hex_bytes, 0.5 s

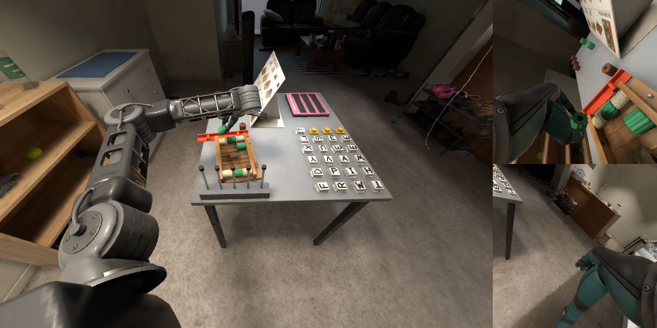R 409 399 -280, 0 100 0, 89 0 45, 96, tips 15 -12 123, 21 106 124, 4 106 125, -13 107 122. L -95 434 592, -46 88 -7, 26 6 -96, 17, tips 15 -25 125, 15 -69 125, 7 -44 63, -10 -44 55. Base. Head 63 49. Camera 562, 0 75 66, 100 0 0

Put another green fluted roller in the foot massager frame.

8008008008008008000008008008008008008008008008008008008008F392799F7ED71D918FAF80C7F17FC8008008008007F4800800800800800800800800800
